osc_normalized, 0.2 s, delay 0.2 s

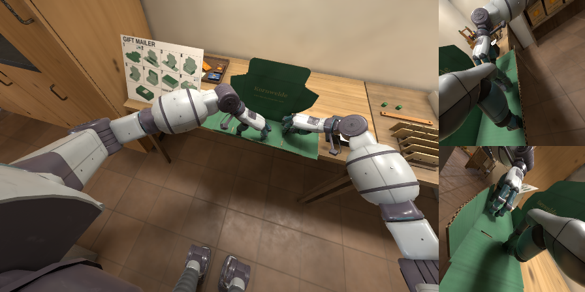R 719 -147 806, 31 31 -90, 13 92 37, 0, tips 18 48 152, 30 63 154, 6 70 155. L 630 11 806, 9 -3 -100, -21 98 -5, 87, tips 20 -4 153, 30 -111 155, 6 -112 154. Base. Head 18 59. Camera 175 21 1436, 48 16 -86, 31 -95 0

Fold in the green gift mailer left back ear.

[-0.003, 0.001, -0.050, 0.000, 0.000, 0.000, 0.99, 0.000, 0.000, 0.000, 0.000, 0.000, 0.000, 0.000, 0.000, 0.000, -0.001, -0.006, -0.003, -0.011, -0.004, 0.007, -0.46, 0.000, 0.000, 0.000, 0.000, 0.000, 0.000, 0.000, 0.000, 0.000, 0.000, 0.000, 0.000, 0.000, 0.000]
